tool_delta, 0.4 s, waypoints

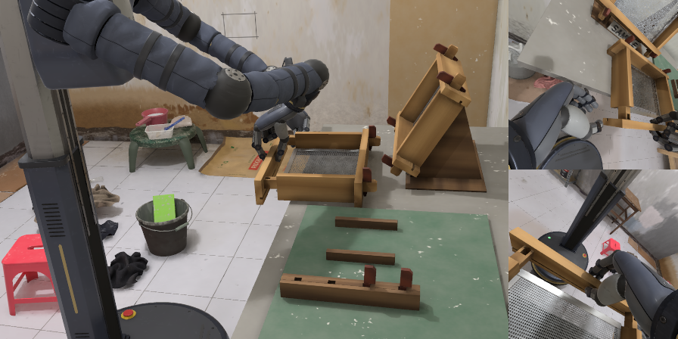R 2 546 1289, 0 100 -1, -98 0 21, 10, tips 14 34 124, 23 60 126, 5 60 125, -10 43 56, -22 42 51. L 58 569 1483, -28 37 -89, -86 -50 6, 24, tips 15 -27 124, 21 -67 125, 4 -66 125, -13 -67 122, -28 -69 109. Camera 1413, -3 41 91, 100 8 0

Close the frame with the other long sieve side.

R501487501500500500490t501521492i498490496m500487494r500500500l500500500 L500500500500500500501t500500500i500500500m500500500r500500500l500500500
